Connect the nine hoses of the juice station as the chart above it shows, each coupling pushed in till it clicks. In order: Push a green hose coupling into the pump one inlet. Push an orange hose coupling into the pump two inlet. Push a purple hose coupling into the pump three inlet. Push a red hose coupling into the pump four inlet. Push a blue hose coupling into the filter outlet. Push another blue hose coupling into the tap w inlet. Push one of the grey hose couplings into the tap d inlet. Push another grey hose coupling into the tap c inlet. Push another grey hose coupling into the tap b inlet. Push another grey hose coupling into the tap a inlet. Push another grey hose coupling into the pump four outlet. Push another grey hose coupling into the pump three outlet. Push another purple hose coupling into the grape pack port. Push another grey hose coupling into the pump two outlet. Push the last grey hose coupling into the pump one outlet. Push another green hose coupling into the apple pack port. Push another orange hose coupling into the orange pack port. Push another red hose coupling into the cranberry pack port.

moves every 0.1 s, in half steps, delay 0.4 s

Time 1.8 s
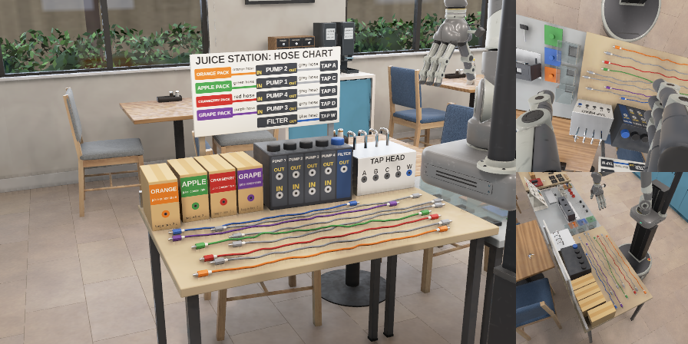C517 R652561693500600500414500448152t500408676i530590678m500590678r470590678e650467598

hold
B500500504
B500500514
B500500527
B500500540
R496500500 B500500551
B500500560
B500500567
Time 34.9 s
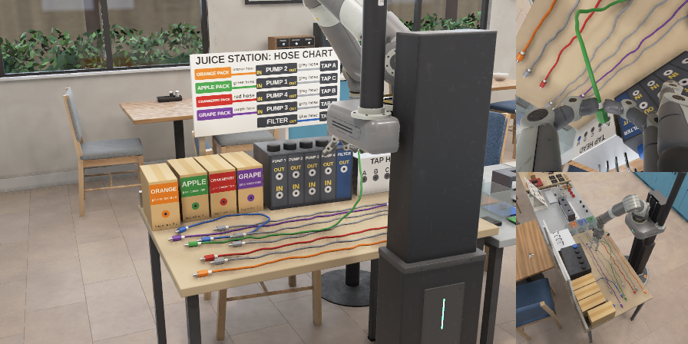C517 R578621698503599511407499538005t500483657i530603673m500512660r470595676e532477644

R434530497500474500500e478518492
R434548499500476500500e474532504
R436562500500478500500e469544512
R438570500500480500500e467552516
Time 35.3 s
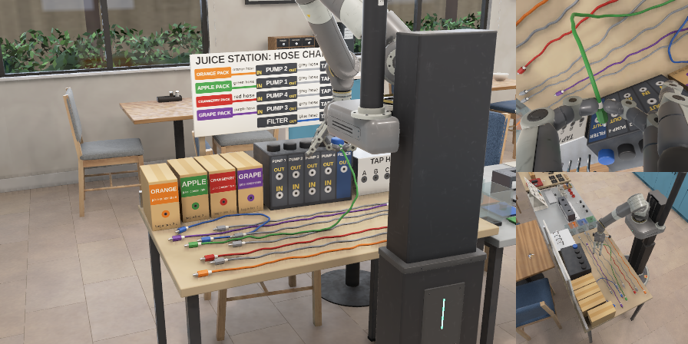C517 R565621697501599511401499516005t500483657i530603673m500512660r470595676e530475639

R438576500500480502500e465558518
R438578500500482502500
R440578500500482500500
R440578502500482500500
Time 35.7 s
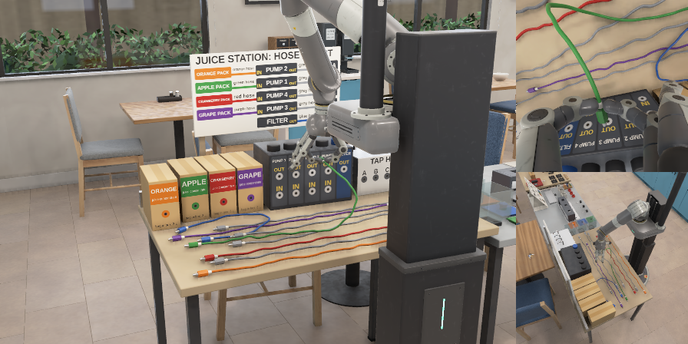C517 R551632697500599511400500498005t500483657i530603673m500512660r470595676e524482639

R443572508502484502500
R451562515502486502500
R461550519500490502500
R470540522500494502500
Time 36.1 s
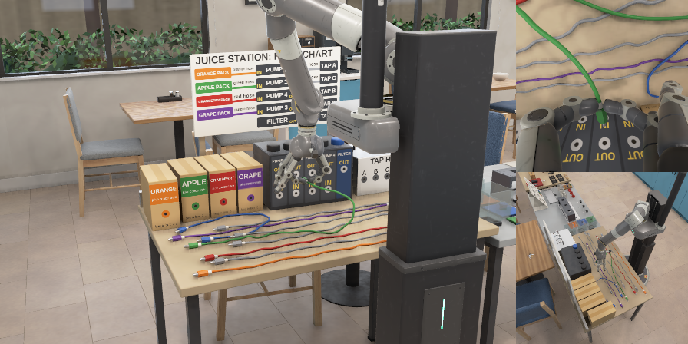C517 R535652697498600510402500482005t500483657i530603673m500512660r470595676e514500643

R480528525
R488518523
R493510518
R495506514e496514500
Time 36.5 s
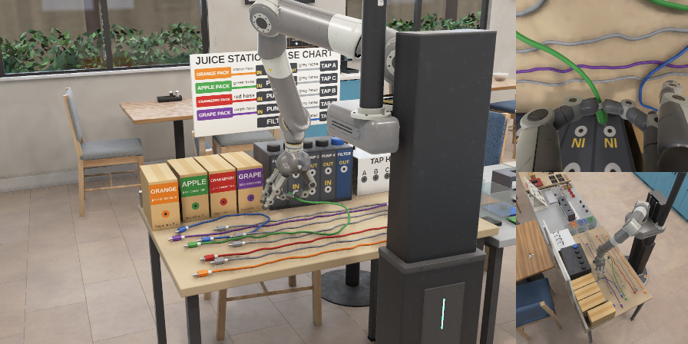C517 R526665701497600509404500474005t500483657i530603673m500512660r470595676e511512646

R497504508e496510498
hold
hold
hold
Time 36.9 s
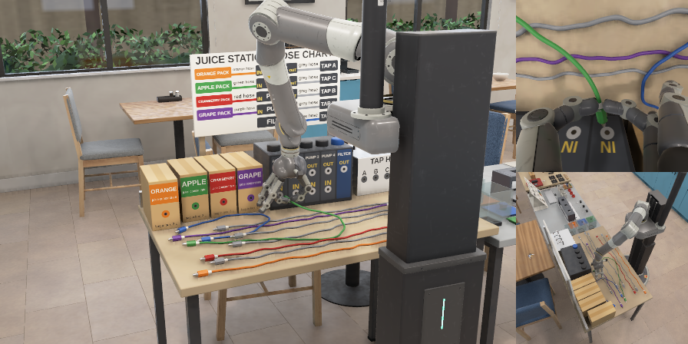C517 R524667705497599510404499474005t500483657i530603673m500511660r470595676e511515647

R496498504
R489494507500502498500
R489494509
R489496509500502500500
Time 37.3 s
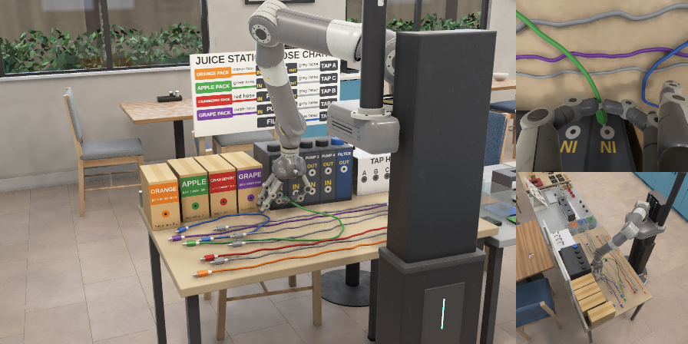C517 R524668706497599510404499474005t500483657i530603673m500511660r470595676e511516647

R493500510
R497504510
R497504510
R495502510502500500500
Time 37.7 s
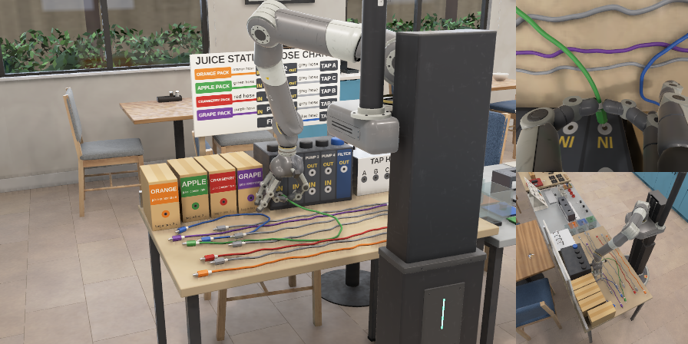C517 R522667707497599510403500474005t500483657i530603673m500511660r470595676e510517646

R496500506504496500500
R494496506504492502500t500516491m500476484r500499500
R490496505504490502500t500518490m500474482
R486496505506490502500
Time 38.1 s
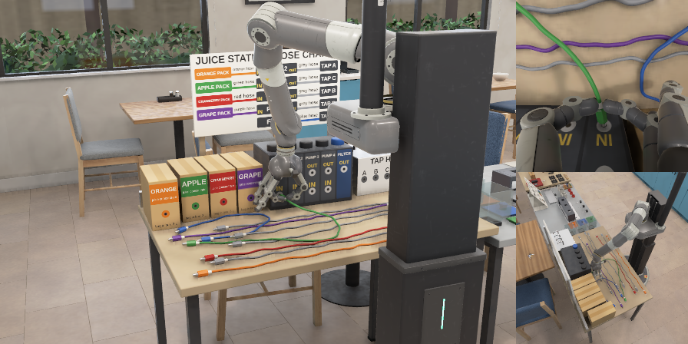C517 R521668709497599510403500475005t500483657i530603673m500511660r470595676e510518647

R486496505506490502500m500474482
R488496505504492500500t500517490m500473481
hold
R488496503
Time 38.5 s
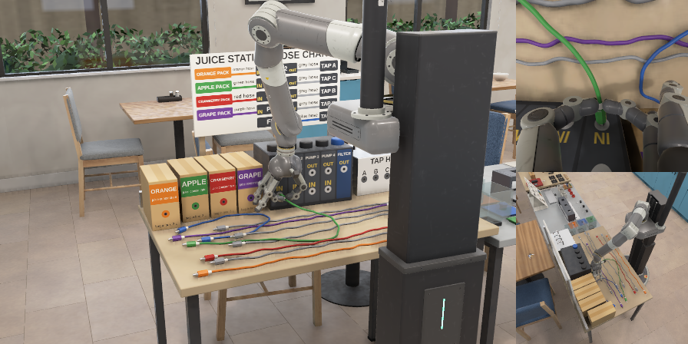C517 R520667710495599513405500469003t500484657i530603673m500511660r470594677e511517647

Rt500519489
hold
hold
hold
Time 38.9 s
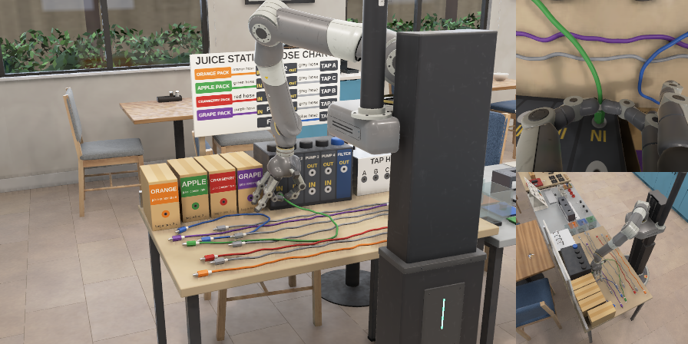C517 R519667710495599515406500466002t500484658i530603673m500509660r470594676e511516647

R487498507500496502500
R485498509
R485496513
R483496515
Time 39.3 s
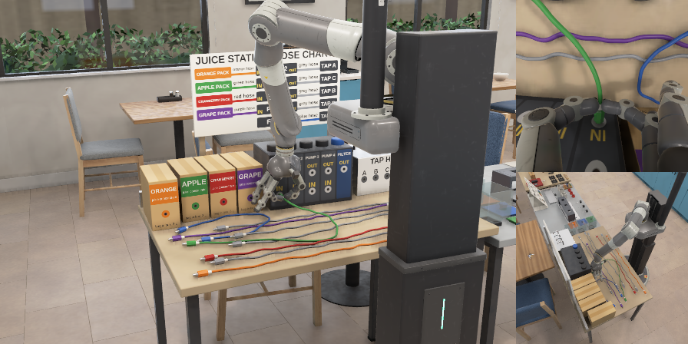C517 R519667710495599515406500467002t500484658i530603673m500509660r470594676e511516647

R485498517
R485498515
R485496515
hold
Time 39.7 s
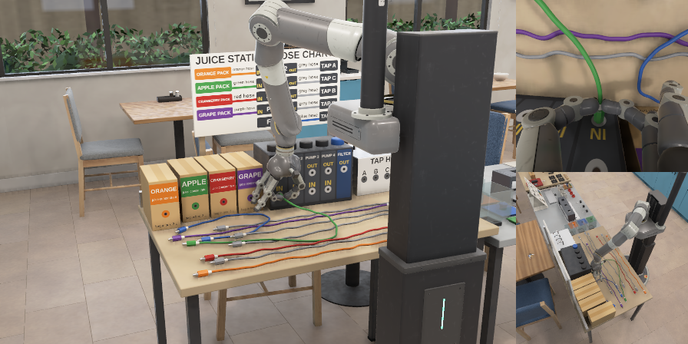C517 R519667711495599515406500466002t500483658i530603673m500509660r470594676e511516648

R485496515
hold
hold
R487496509
R488496503i500506496r500501500
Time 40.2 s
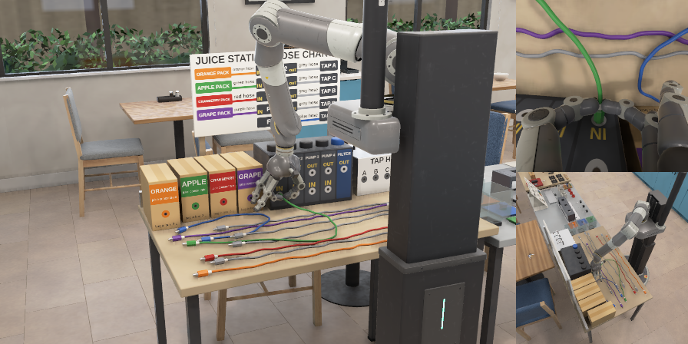C517 R519667711495599514406500467002t500483658i530603673m500509660r470594676e511517648

R490496501t500513492m500483488r500509496
Rt500500498i500512492m500501496r500517491
R490498503t500492499i500519486m500513500r500521487
R490498503t500491500i500516488m500515501r500518488
R492498503t500492500m500513502r500515489
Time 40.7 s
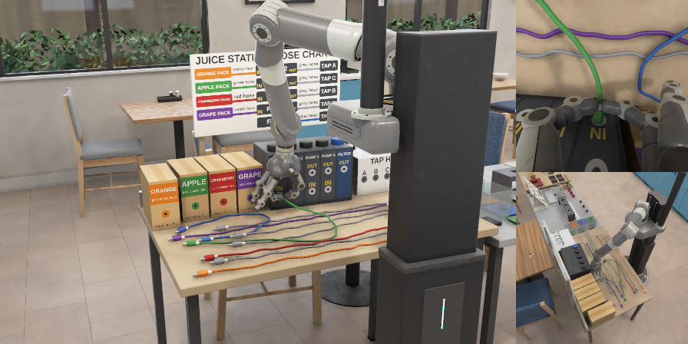C517 R519667711494599515406500467002t500483658i530605672m500509660r470597676e511516648

Rt500494500i500505496m500506501
R500500502i500503497
Ri500502498
Rt500501500i500503497r500501499
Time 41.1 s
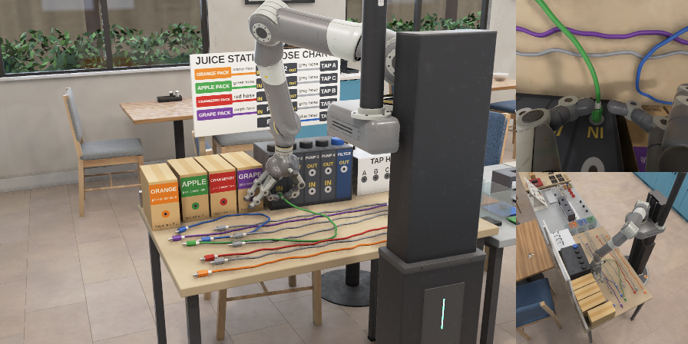C517 R518667711494599515406500466021t500476658i530620661m500520660r470618663e511516648

Rt500502500
hold
Rt500502500
hold
R500496498
R500488496
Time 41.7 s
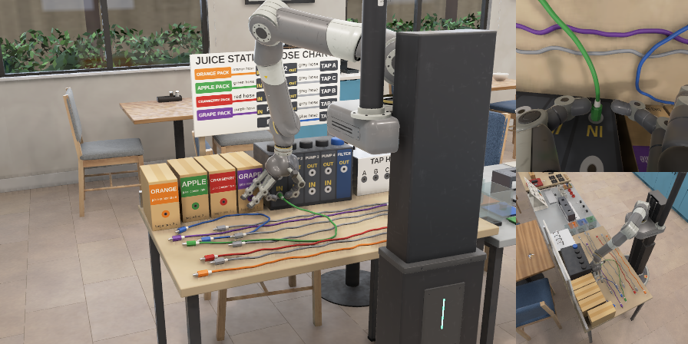C517 R517667711494599515406500465027t500473657i530622659m500524660r470625657e511516648

R503478490
R507470480e497472480
R516462471500502500500
R525458462500504500500t500502500i500503498m500498500
R537456458500508500500i500502498m500496498r500498501
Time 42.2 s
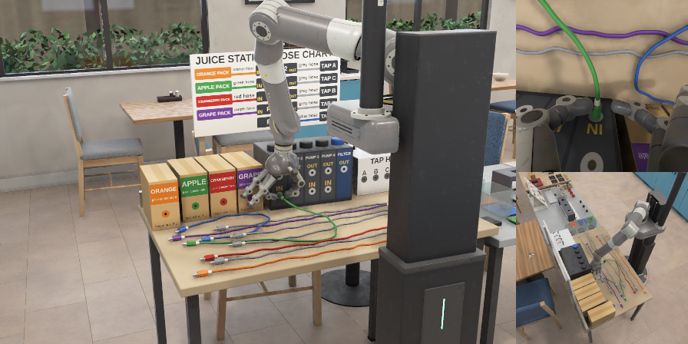C517 R517665710494599515406500465026t500474657i530622659m500524660r470625657e511515647

R553456458498512500500i500502498m500498500r500500499
R571460461498518500500t500502499i500499501m500495498r500499501
R581462464498524500500t500499500i500501499m500501501r500502499
R588462468498528500500t500502499i500498502m500496499r500498502
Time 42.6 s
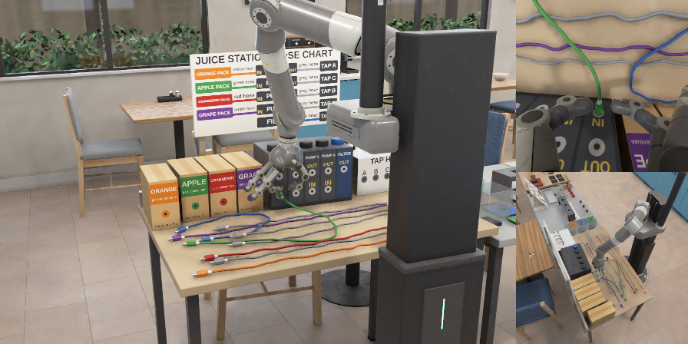C517 R521656703494599515406499467024t500475658i530623658m500523660r470625657e512506643

R592462472498530500500t500500501i500501499m500502501r500500499
R598468475498532500500r500500499
R598474477498532500500
R595482483498532500500i500503498r500501500
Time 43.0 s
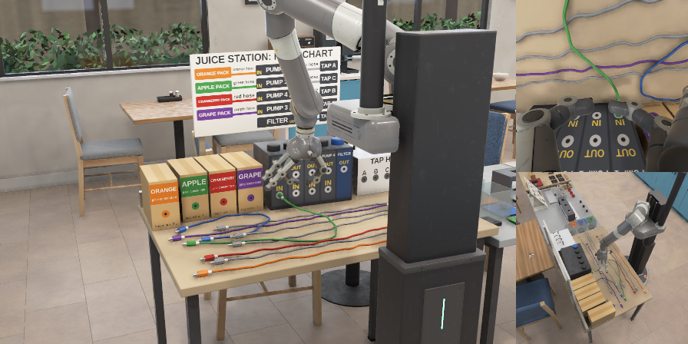C517 R540646694496599515401499485020t500476657i530624658m500520659r470624657e517493640

R593488488498536500500r500500501
R593496490498536500500i500502498r500500501
R597500491498536500500
R601502491498536502500
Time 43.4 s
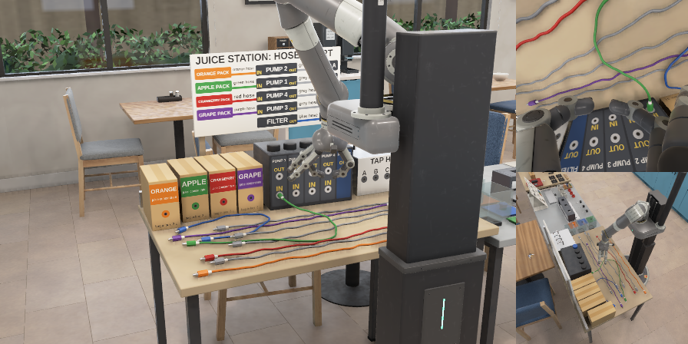C517 R561640689499599515400498510022t500476658i530623659m500521660r470625656e522488644

R605504491500536502500r500501499
R607504491500536500500
R609502488500536500500e557520570
R608508481500534500500e565524573
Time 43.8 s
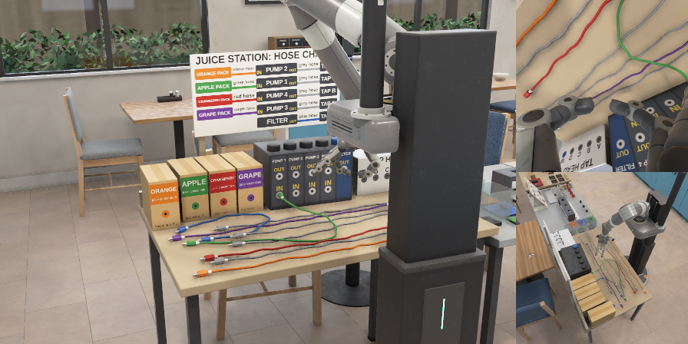C517 R580639687502599514406497534022t500476658i530625656m500521660r470624658e526489652

R602516477500528500500e563536569
R582520474500522500500e548546557
R564524472500516500500e513572543
R554526474500512500500e480608531
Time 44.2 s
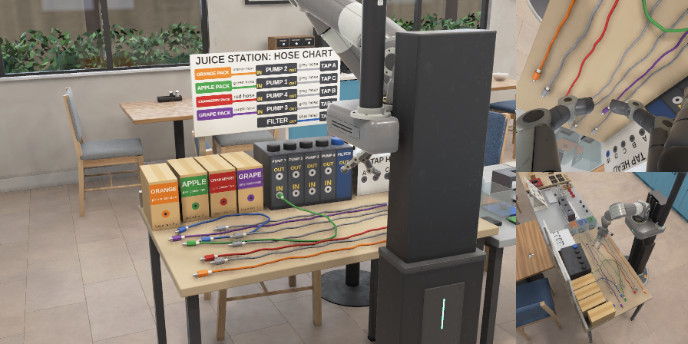C517 R607640684505599513421496561022t500476658i530625656m500521660r470623658e541496671

R546526477500510500500e463630517
R542526479500508500500e460642505
R542528479500508500500e468644498
R540530477500508500500e481642491
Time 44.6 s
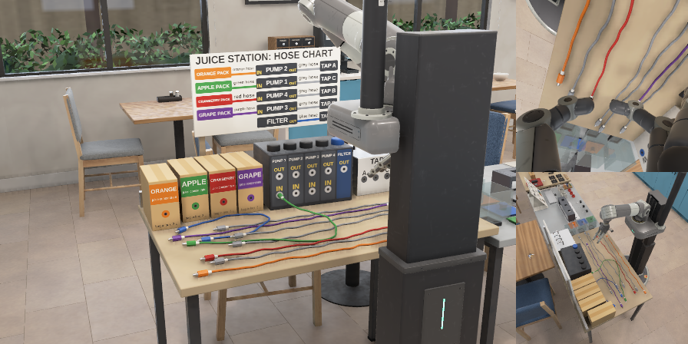C517 R621645679506599512429496570022t500476658i530625656m500521660r470623658e547506680

R540532475502508500500e491638485
R538534473502508500500e503628482
R536534470502508500500e510616479
R534532468500508500500e514604475
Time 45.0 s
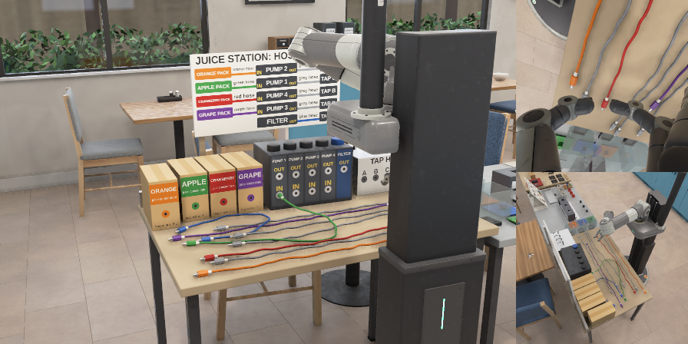C517 R631651674506599511434496575022t500476658i530625657m500521660r470623658e539536683

R526526472500506500500e514580477
R515518479e507552482
R507508488e503526490
R500502496
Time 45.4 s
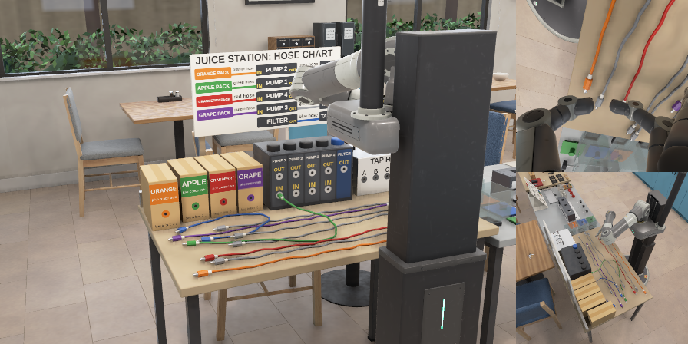C517 R640659667507599511440496580022t500476658i530625657m500521660r470623658e540569677

hold
R500500500
hold
R498510498500502500500
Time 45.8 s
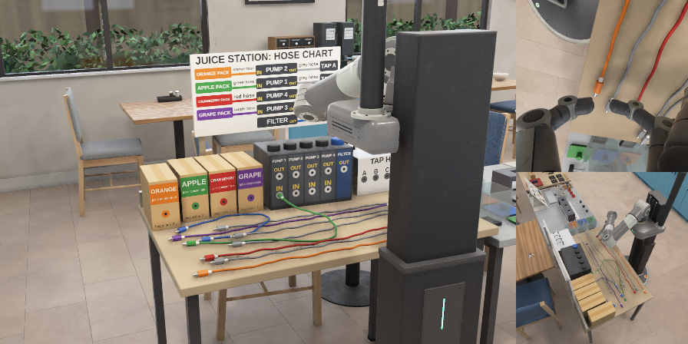C517 R642662664507599511441495580022t500476658i530625657m500521660r470623658e542577675

R496524498
R494542496e500508496
R492556493e506500504
R494558494e510504505
R498550496e514504507
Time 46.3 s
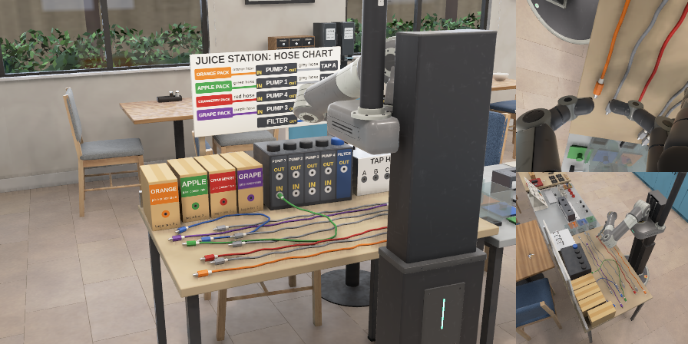C517 R642663663507599511441495581022t500476658i530625657m500521660r470623658e541577675

R500536498e513500509
R500522500
hold
R500504500
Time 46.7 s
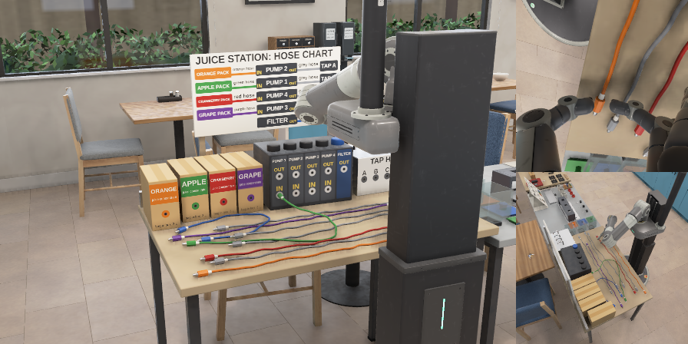C517 R641676662507599511442495581022t500476658i530625657m500521660r470623658e544579675

hold
Rt500504501m500496500
hold
Rm500495500
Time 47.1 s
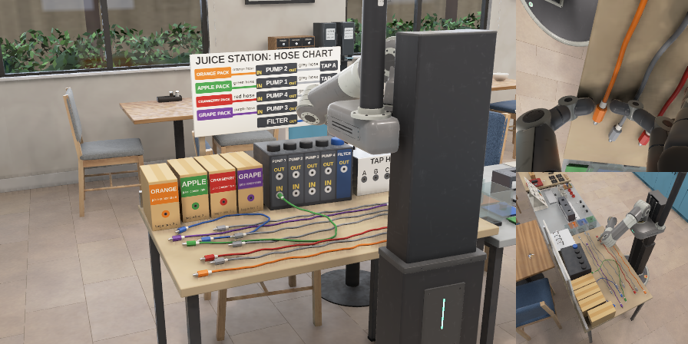C517 R641679662507599511441496581021t500477657i530625657m500521660r470623658e545579676

Rt500503501m500495500
hold
Rt500499500m500499499r500501499
Rt500505497i500495504m500489494r500499501
Rt500511493i500493506m500480487r500495504
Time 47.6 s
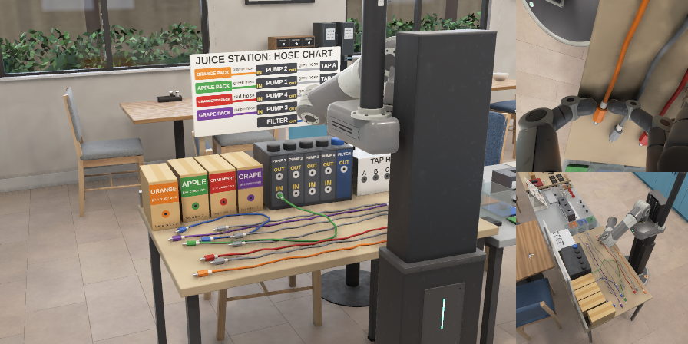C517 R641679662508599510441496581013t500481657i530625657m500517660r470623658e544579676

Rt500516492i500493506m500474484r500492507
Ri500492506r500492506
Ri500492506r500492506
Rt500515492m500475484r500492506
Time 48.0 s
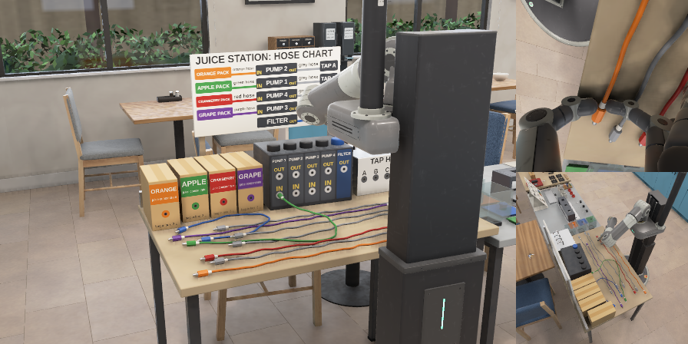C517 R641679662507599511441496581008t500482656i530622659m500514658r470621660e545579676

Ri500492506r500492505
R502500498r500495503
R502494498
R504484500t500515492i500492506m500474484r500494503
